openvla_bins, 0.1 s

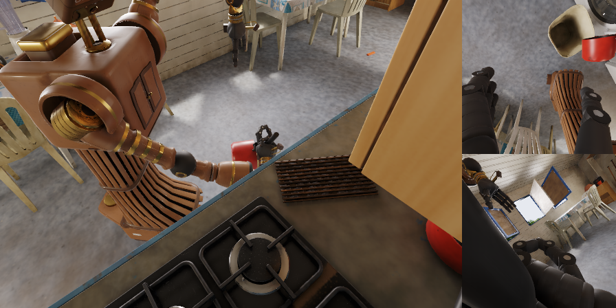R 155 -112 1130, 5 -92 38, 86 23 45, 0, tips 0 -8 142, 23 -39 39, 0 -1 148, -23 -39 36. L 30 -448 1156, 7 66 75, -14 75 -65, 126, tips 0 76 145, 23 -74 147, 0 -74 147, -23 -74 147. Camera 1577, -7 -66 -75

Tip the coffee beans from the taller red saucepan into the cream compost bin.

135 126 128 127 121 136 0 128 128 128 128 128 128 128 128 128 128 128 128 128 128 128 128 128 128 255 128 128 128 128 128 128 128 128 128 128 128 128
